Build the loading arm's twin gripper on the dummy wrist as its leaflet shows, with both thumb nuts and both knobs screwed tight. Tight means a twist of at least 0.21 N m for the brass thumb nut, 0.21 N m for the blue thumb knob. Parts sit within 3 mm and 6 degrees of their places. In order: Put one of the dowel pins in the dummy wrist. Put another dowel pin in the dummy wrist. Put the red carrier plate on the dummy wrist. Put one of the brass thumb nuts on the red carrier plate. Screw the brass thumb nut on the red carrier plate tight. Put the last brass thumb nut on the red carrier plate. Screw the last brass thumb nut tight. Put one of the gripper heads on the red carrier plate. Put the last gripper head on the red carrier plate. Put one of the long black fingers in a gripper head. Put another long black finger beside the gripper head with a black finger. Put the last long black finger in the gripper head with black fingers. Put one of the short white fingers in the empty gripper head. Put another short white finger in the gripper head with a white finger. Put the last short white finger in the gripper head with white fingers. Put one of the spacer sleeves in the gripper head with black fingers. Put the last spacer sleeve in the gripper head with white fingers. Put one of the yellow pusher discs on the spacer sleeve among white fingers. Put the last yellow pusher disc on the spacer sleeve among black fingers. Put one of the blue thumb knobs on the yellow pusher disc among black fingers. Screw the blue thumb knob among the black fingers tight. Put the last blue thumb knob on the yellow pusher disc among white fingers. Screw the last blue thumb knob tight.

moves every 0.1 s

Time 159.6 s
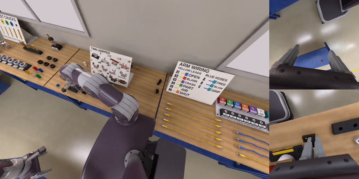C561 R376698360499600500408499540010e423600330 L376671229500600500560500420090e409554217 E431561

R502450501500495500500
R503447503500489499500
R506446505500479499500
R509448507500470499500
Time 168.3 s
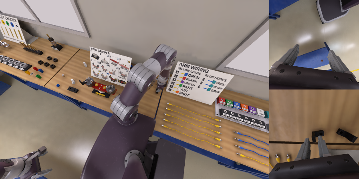C561 R553700362500600500514500599026e533580340 L375672229500600500560500420090e408555217 E431561

R501512498
R501515498
R500513498
R500508499
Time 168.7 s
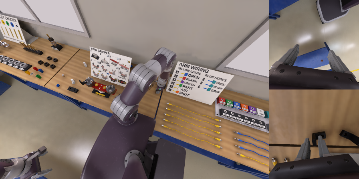C561 R553706362499600500514500599026e535585341 L375672229500600500560500420090e408555217 E431561

R500503499
hold
R499499499
R499499500500500500474
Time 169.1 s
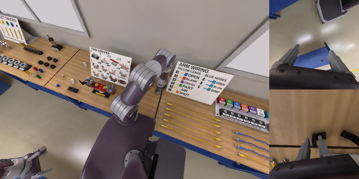C561 R553707362500600500514500599026e535586341 L375672229500600500560500420090e408555217 E431561

hold
hold
hold
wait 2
R499494499
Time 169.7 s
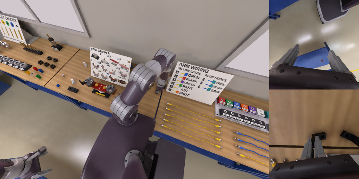C561 R553707362499600500514500599010e535586342 L375672229500600500560500420090e408555217 E431561

R497487499
R487476500500497500500
R474467500500493500500
R458459502500489500500
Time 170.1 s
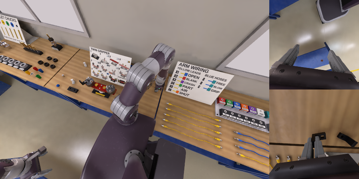C561 R547698362500600500509500600010e529577341 L375672229500600500560500420090e407555217 E431561

R445456504500485500500
R437453505500483501500
R435454505499482501500
R432457505499482501500
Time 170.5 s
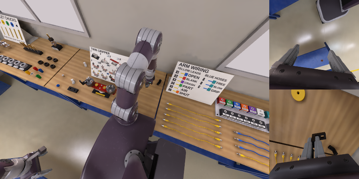C561 R523679364501600500485500599010e510558338 L375672229500600500560500420090e408555217 E431561

R432464505500482502500
R433475504500482502500
R432484504500482502500
R432492505500482502500
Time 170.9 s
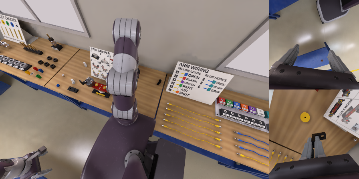C561 R493668367501600501460500591010e491549333 L375672229500600500560500420090e408555218 E431561

R432496506499482501500
R432498506500481501500
R433499504500482502500
R435498503500482502500
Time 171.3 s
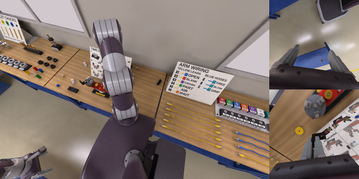C561 R465667369501600500437501577010e475551334 L375672229500600500560500420090e408555217 E431561

R435498504500482502500
R435498504500482502500
R433499505500482501500
R432499505500482501500
